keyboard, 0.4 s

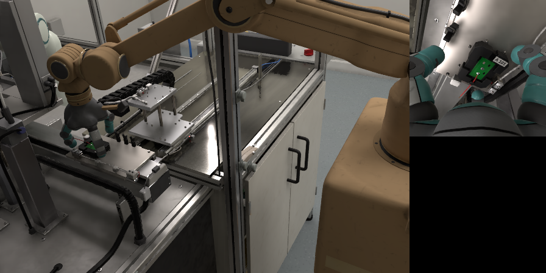R -333 556 866, 3 100 4, -52 5 -86, 95, tips 0 -58 120, 51 29 120, -50 29 120. Camera 702, -4 55 83, 100 8 0

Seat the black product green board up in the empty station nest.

> d15 r58 s7 x1
